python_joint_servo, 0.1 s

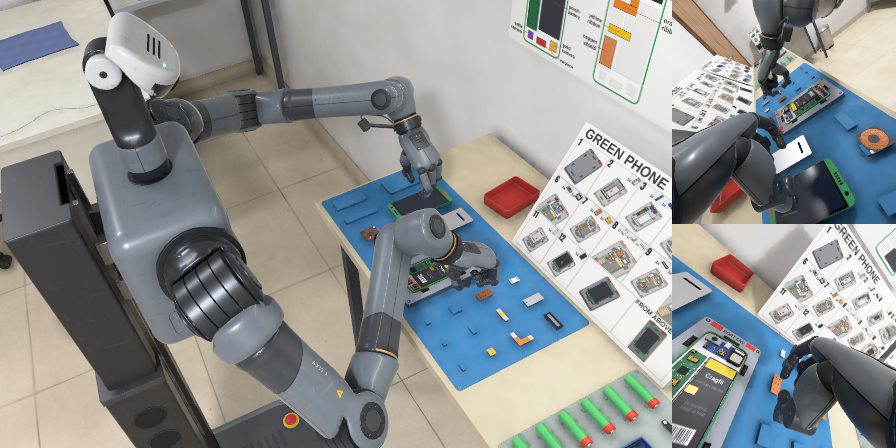R joints 19 31 -40 113 2 -88 56, 554 -147 43, 2 -9 -100, 99 -15 3, 5, tips 17 31 108, 25 62 109, 6 44 75, -13 40 67. L joints 44 48 -38 96 89 -73 -43, 583 124 86, 0 0 -100, -11 99 0, 22, tips 17 -19 108, 26 -73 110, 6 -44 75, -13 -40 67. Torso joints 681. Base. Camera 71 -787 981, 23 69 -69, 91 -41 -11
right.servo_j([0.340, 0.548, -0.695, 1.979, 0.035, -1.532, 0.975])
right.gripper.move(0.005)
right.move_thumb(0.017, 0.031, 0.108)
right.move_index(0.025, 0.062, 0.109)
right.move_middle(0.006, 0.044, 0.075)
right.move_ring(-0.013, 0.040, 0.067)
left.servo_j([0.766, 0.846, -0.671, 1.670, 1.557, -1.266, -0.745])
left.gripper.move(0.022)
left.move_thumb(0.017, -0.019, 0.108)
left.move_index(0.026, -0.073, 0.110)
left.move_middle(0.006, -0.044, 0.075)
left.move_ring(-0.013, -0.040, 0.067)
torso.move(0.681)
base.move(0.000, 0.000, 0.000)

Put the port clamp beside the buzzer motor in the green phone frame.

right.servo_j([0.230, 0.661, -0.621, 2.075, 0.048, -1.515, 0.922])
right.move_middle(0.006, 0.044, 0.074)
right.move_ring(-0.013, 0.040, 0.066)
left.servo_j([0.766, 0.846, -0.672, 1.671, 1.556, -1.265, -0.744])
left.gripper.move(0.023)
left.move_index(0.026, -0.072, 0.110)
left.move_middle(0.006, -0.043, 0.074)
